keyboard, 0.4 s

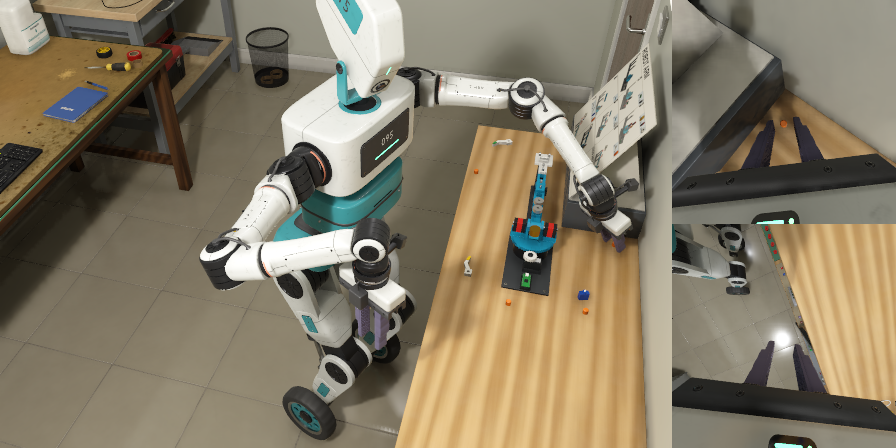R 31 1046 835, 0 100 0, 68 0 -74, 35. L 688 1242 1283, 43 88 22, 47 0 -88, 35. Base. Camera 2110, -3 67 74, 100 4 0

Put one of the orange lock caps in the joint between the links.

L> d1 x35
